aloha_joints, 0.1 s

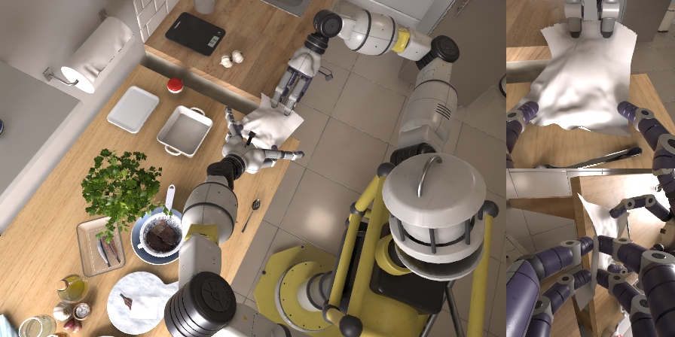R joints 117 96 -106 117 127 -77 -57, 498 -510 84, 13 65 -75, 15 73 67, 0, tips 29 -7 235, 29 17 236, -29 13 236, -29 -11 235. L joints 115 -3 -125 94 -139 -21 -24, 527 -374 43, -20 -86 -47, -98 22 1, 202, tips 29 162 207, 29 -164 206, -29 -100 232, -29 59 235. Torso joints 523. Camera 462 322 1295, 4 -40 -91, -93 -35 11
[2.006, -0.049, -2.189, 1.635, -2.432, -0.367, -0.425, 1.00, 0.029, 0.162, 0.207, 0.029, -0.164, 0.206, -0.029, -0.100, 0.232, -0.029, 0.059, 0.235, 2.043, 1.672, -1.849, 2.039, 2.225, -1.351, -1.002, 0.00, 0.029, -0.007, 0.235, 0.029, 0.017, 0.236, -0.029, 0.013, 0.236, -0.029, -0.011, 0.235, 0.523]

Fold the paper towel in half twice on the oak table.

[1.999, -0.047, -2.185, 1.638, -2.436, -0.349, -0.440, 1.00, 0.029, 0.162, 0.207, 0.029, -0.165, 0.206, -0.029, -0.102, 0.231, -0.029, 0.054, 0.235, 2.043, 1.672, -1.849, 2.038, 2.225, -1.351, -1.003, 0.00, 0.029, 0.009, 0.228, 0.029, -0.009, 0.225, -0.029, -0.011, 0.225, -0.029, 0.011, 0.225, 0.523]
